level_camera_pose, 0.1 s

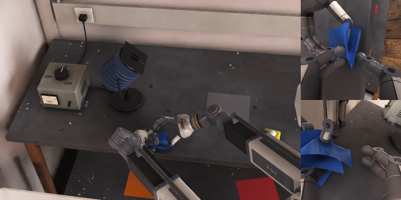R -49 1431 1165, -90 43 2, -14 -34 93, 40, tips 0 -29 145, 12 28 146, -12 28 146. L -72 1416 1102, 40 77 50, -10 58 -81, 19, tips 0 18 145, 12 -18 146, -12 -18 146. Camera 1453, -4 73 69, 100 6 0
R488858541410543502486466593040t500500500i500500500m500500500 L482854525540577550490558419019t500500500i500500500m500500500

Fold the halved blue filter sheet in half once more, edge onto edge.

R488858541410543502486466593043t500497501 L482854525539573555489563423017t500499500i500501500
